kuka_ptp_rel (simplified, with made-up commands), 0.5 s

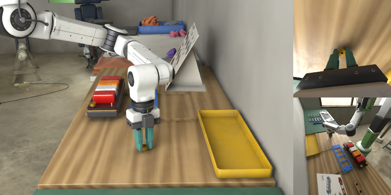R joints -57 74 104 107 -70 -81 1, 724 -1 19, 0 0 -100, 81 58 0, 24. Torso joints 473. Base. Camera 937 -939 533, -20 92 -35, 98 20 -3

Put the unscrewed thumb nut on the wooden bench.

PTP_REL {A1 0.05, A2 -0.07, A3 0.09, A4 -0.10, A5 0.07, A6 0.08, A7 0.25}
GRIP(38.8)
